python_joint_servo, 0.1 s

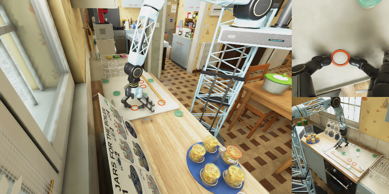R joints 56 74 11 88 -29 22 -137, 512 -512 11, 0 0 -100, -35 94 0, 48, tips 0 -37 158, 30 125 157, 0 34 161, -30 125 157. Torso joints 873. Camera 1113 -154 589, -75 -34 -57, -43 90 2
arm.servo_j([0.983, 1.285, 0.185, 1.530, -0.502, 0.376, -2.389])
arm.gripper.move(0.048)
arm.move_thumb(0.000, -0.037, 0.158)
arm.move_index(0.030, 0.125, 0.157)
arm.move_middle(0.000, 0.034, 0.161)
arm.move_ring(-0.030, 0.125, 0.157)
torso.move(0.873)

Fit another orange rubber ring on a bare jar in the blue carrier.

arm.servo_j([0.985, 1.274, 0.187, 1.538, -0.502, 0.381, -2.390])
arm.gripper.move(0.033)
arm.move_thumb(0.000, -0.037, 0.159)
arm.move_index(0.030, 0.123, 0.158)
arm.move_middle(0.000, 0.031, 0.161)
arm.move_ring(-0.030, 0.123, 0.158)
